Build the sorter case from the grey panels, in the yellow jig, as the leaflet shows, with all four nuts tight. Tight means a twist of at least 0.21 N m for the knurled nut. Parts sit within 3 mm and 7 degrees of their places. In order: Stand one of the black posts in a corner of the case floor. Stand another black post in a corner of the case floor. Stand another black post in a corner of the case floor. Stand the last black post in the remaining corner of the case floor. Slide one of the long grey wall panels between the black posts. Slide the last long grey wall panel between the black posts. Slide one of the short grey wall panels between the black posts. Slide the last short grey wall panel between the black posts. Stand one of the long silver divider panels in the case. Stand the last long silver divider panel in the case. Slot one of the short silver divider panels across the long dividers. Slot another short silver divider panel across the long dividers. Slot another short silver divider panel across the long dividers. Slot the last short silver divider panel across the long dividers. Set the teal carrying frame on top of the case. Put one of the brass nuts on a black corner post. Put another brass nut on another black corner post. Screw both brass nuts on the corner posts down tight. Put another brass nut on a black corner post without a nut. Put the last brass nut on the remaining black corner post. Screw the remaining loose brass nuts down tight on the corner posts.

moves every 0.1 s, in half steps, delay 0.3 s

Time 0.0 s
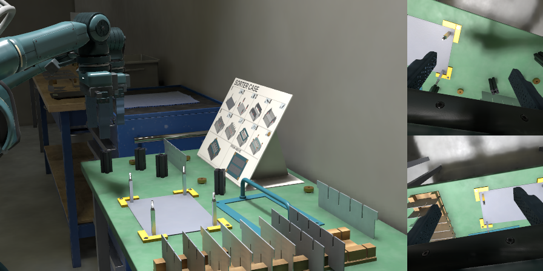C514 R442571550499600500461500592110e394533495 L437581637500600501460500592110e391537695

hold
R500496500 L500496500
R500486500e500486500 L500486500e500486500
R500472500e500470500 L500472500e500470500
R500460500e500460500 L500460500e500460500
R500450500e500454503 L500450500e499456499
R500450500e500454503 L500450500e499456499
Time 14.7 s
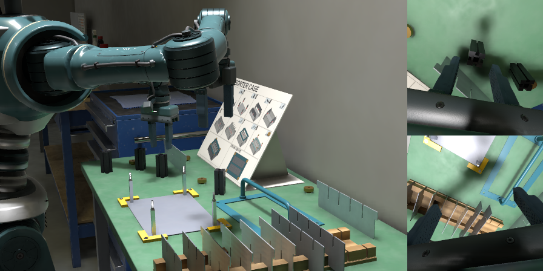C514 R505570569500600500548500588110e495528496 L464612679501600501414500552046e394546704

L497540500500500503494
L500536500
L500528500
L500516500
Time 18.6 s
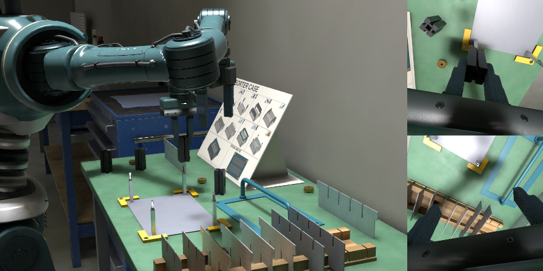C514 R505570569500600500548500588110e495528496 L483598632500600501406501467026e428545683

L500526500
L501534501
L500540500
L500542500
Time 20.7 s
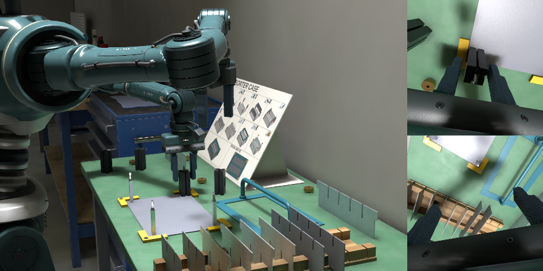C514 R505570569500600500548500588110e495528496 L483623632500600501406501466040e426557680

R504548580500492500460 L498432504499500499506
R501554585500490500463 L490438522499492496500
R501554585500490500500 L476464543496484493500
R502554587501490499500 L465486563494476487500
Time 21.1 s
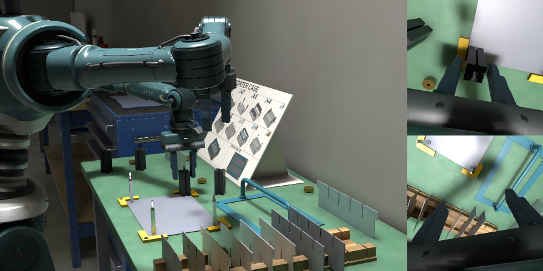C514 R505575576500600500545500589087e498529503 L483622632500600501406500466040e427556680

R503554584501490499500 L458500578492470485500
R503552584500490500500 L454504584491468484500
R502554587500492500500 L453504585491468484500
R503554584501492499500 L453502585489468485500
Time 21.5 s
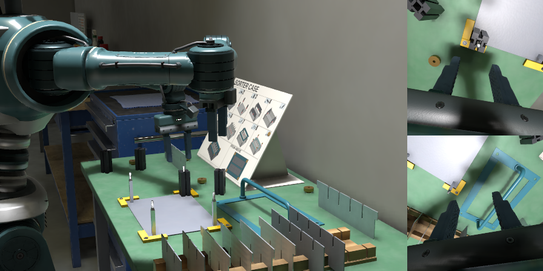C514 R506588597500600500538501593047e503534521 L478611641507600498410506456046e418552690

R503554584501490499500 L453498585487468485500
R503552581501490499500 L451500587485468486500
R501550579501490499500 L450500588485468486500
R504542567501492499500 L451502587484468488500
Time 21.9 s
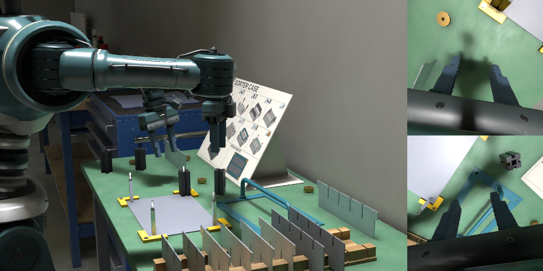C514 R506598613499600499532501595046e503540540 L469611657518598495423511438046e395552703

R503530548500494500500 L450502585484468488500
R503516524 L451502587484468488500
R501504507 L453500582484472491500
L462500569486476491500
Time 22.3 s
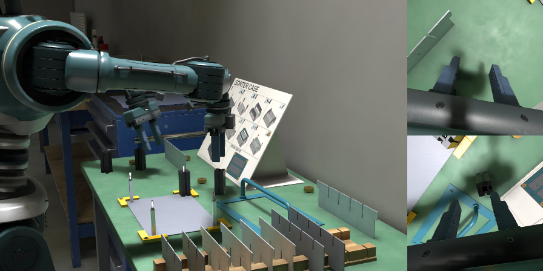C514 R506610632500600499525501597046e498545557 L457611678532594489444510418046e370549708

L470502551489482494500
L484500527495490497500
hold
L500500500500500500500
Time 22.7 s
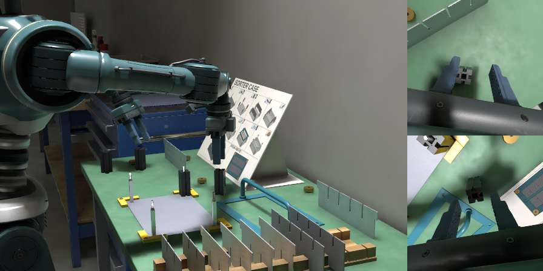C514 R507612635500600499523501597046e497546561 L447611695542589486464503407046e352543706

hold
hold
R501516499
R501534499
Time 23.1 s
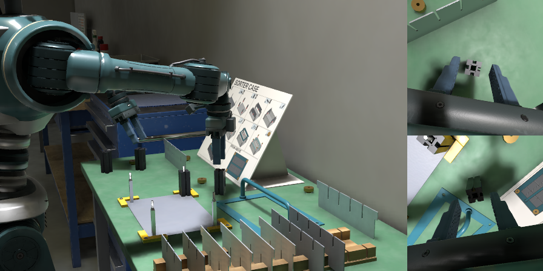C514 R507612635500600499523501597046e497546561 L445611699545588486468501405046e349542706

R501542499
R500540500501500499494
R500536500
R500530500
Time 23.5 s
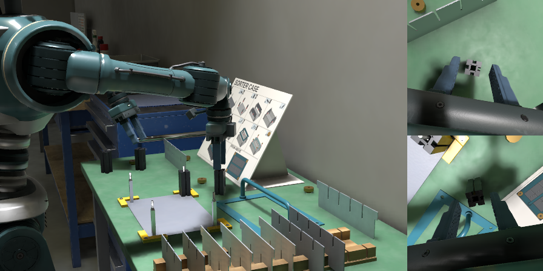C514 R507617635499600499523501597046e496548561 L445611699544588486468501405046e349542706

R500516500
hold
hold
R500500500500500500460
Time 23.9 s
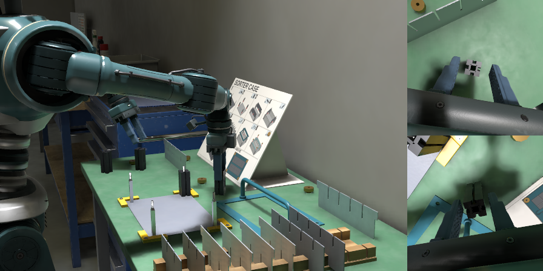C514 R507624634500600500523500597040e495552562 L445611699544588486468501405046e349542706

hold
hold
hold
hold
hold
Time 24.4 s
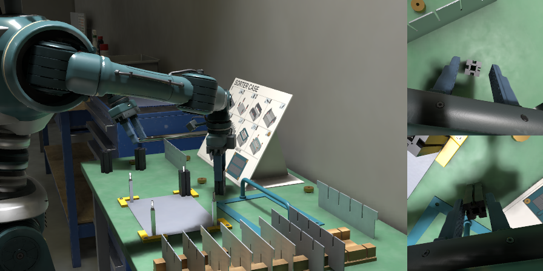C514 R507624634500600500523500597028e495552562 L445611699544588486468501405046e349542706

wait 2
R500486500
R499470496500502500500
R498458477500510500500
R497454457500520500500
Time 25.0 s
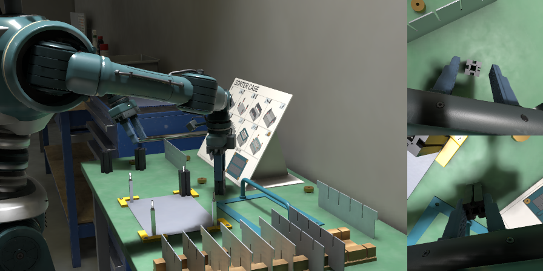C514 R507624634500600500523500597026e495552562 L445611699544588486468501405046e349542706

R495462440500528500500
R494472430499534501500
R494474425499536501500
R493472423499536501500
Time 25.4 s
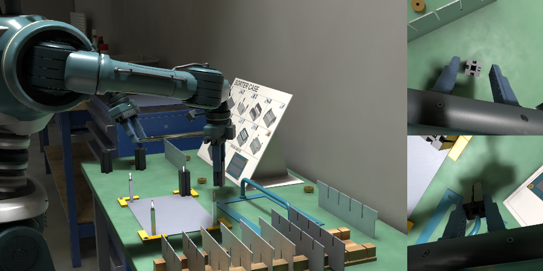C514 R506615628501600500533500594026e498548556 L445611699544588486468501405046e349542706

R493470423499536501500
R493470423499536501500e506480422
R493470423499536501500e501480424
R493472423500536500500e497482425
